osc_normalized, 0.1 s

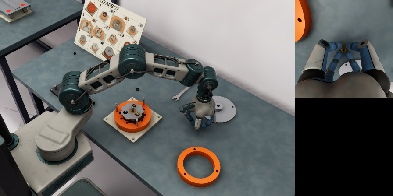R 558 -319 898, 0 0 -100, 92 39 0, 25, tips 0 -22 157, 22 0 157, 0 22 158, -22 0 158. Base. Camera -242 -740 1966, 52 46 -72, 67 -74 0

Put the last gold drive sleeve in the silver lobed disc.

[0.000, 0.000, 0.000, 0.000, 0.000, 0.000, 0.81, 0.000, 0.000, 0.000, 0.000, 0.000, 0.000, 0.000, 0.000, 0.000, 0.000, 0.000, 0.000, 0.000, 0.000, 0.000]
